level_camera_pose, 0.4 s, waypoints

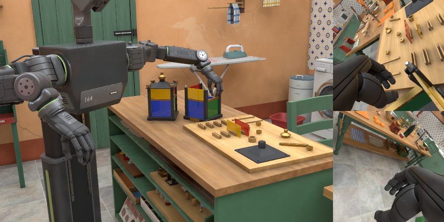R -227 345 861, 0 100 0, 95 0 -32, 40, tips 13 13 104, 18 66 105, 3 66 106, -10 66 102, -23 68 92. L 229 430 1862, 0 100 1, -78 0 63, 11, tips 13 -29 104, 20 -53 105, 5 -53 105, -9 -36 47, -18 -35 43. Base. Camera 572, -1 26 96, 100 3 0
R443586465500600500595500468040t500500500i500500500m500500500r500500500l500500500 L557607716500600501422500563011t500500500i500500500m500500500r500500500l500500500 B500500500

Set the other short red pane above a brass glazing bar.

Rr500501500 L573608686500600501402500518023t500507501i500496500m500495501r500504507l501503506
